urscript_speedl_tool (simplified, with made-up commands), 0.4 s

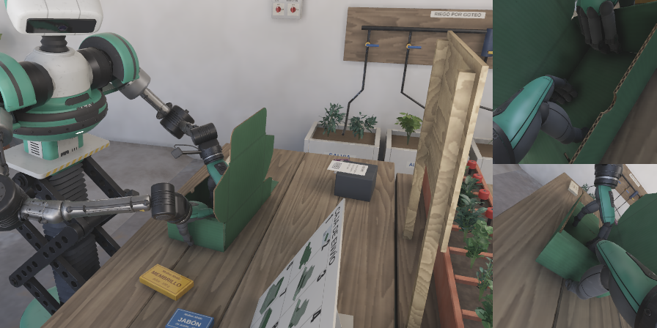R -133 605 907, 7 99 16, 39 -17 90, 14, tips 15 31 124, 21 60 126, 4 60 125, -12 61 122, -28 61 109. L -68 609 1052, 1 100 0, -62 1 78, 63, tips 15 -7 124, 21 -85 125, 4 -85 125, -13 -86 122, -28 -88 109. Base. Camera 1406, 0 41 91, 100 0 0

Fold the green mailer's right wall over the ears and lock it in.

right: speedl(in_tool([-0.001, -0.001, 0.000, -0.06, 0.01, 0.00]), a=5)
right: rq_move(240)
right: set_thumb([0.000, 0.009, -0.003])
right: set_index([0.000, -0.008, -0.002])
right: set_middle([0.000, -0.003, -0.001])
right: set_ring([0.000, -0.003, 0.000])
right: set_little([0.000, 0.000, 0.000])
left: speedl(in_tool([0.000, 0.000, 0.000, 0.00, 0.00, 0.00]), a=5)
left: rq_move(87)
left: set_thumb([-0.003, -0.003, -0.001])
left: set_index([0.000, 0.000, 0.000])
left: set_middle([0.000, 0.000, 0.000])
left: set_ring([0.000, 0.000, 0.000])
left: set_little([0.000, 0.000, 0.000])
set_base([0.000, 0.000, 0.000])
